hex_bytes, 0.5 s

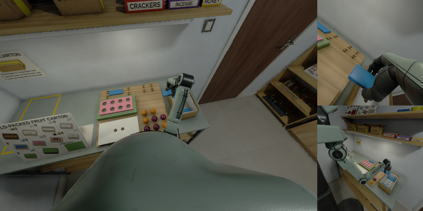R 98 631 537, 0 100 2, -23 -2 97, 52, tips 20 21 149, 31 92 149, 8 92 150, -13 51 68. Base. Head -12 57. Camera 812, 0 84 54, 100 0 0

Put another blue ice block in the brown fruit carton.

4246408CA7FC7EE7DCAEA80C83F7FE7F57EA8068017F27FE80080780A800800800800800
